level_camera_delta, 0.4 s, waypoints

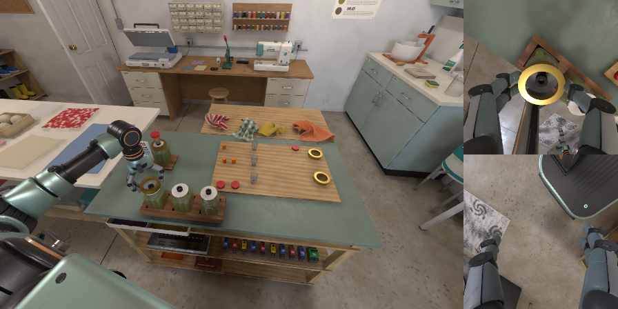R 281 948 -193, -2 98 -18, -50 15 85, 126, tips 0 -75 146, 12 74 147, -12 74 147. L -318 565 433, 0 100 -1, 89 0 46, 64, tips 0 43 145, 12 -37 146, -12 -39 147. Base. Camera 1588, 0 69 72, 100 0 0

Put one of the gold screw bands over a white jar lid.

R500500500t500500500i500500500m500500500 L500504499501500500485t500469493i500524495m500527494
